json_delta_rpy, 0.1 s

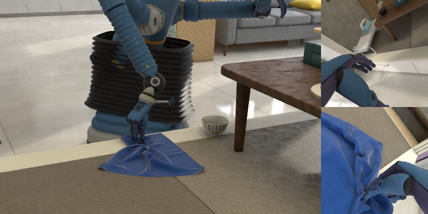R 360 -897 17, 2 5 -100, -41 -91 -6, 0, tips 16 28 144, 16 43 143, 6 35 75, -9 35 59. L 703 -27 427, 0 0 -100, -100 0 0, 116, tips 15 27 139, 23 -111 142, 6 -111 142, -10 -112 137. Camera 993 -2520 749, -31 90 -32, 94 33 2

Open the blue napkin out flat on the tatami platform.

{"right": {"thumb": {"thumb_x": -0.2, "thumb_y": -4.8, "thumb_z": 0.1}, "index": {"index_x": -1.0, "index_y": 6.2, "index_z": 1.2}, "middle": {"middle_x": -0.7, "middle_y": -0.6, "middle_z": 2.0}, "ring": {"ring_x": 0.0, "ring_y": -1.0, "ring_z": 3.1}}}
